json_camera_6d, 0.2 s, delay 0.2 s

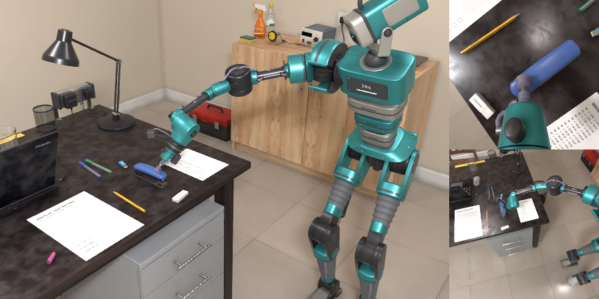R -231 74 1581, -58 79 19, -42 -49 76, 40. Camera 1108, 0 -89 -46
{"arm": {"position": [-0.231, 0.074, 1.581], "rotation": [-0.694, -0.360, -0.624, -0.425, -0.495, 0.758], "gripper": 0.040}}

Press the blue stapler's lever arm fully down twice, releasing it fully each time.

{"arm": {"position": [-0.232, 0.095, 1.589], "rotation": [-0.694, -0.360, -0.624, -0.425, -0.495, 0.758], "gripper": 0.040}}
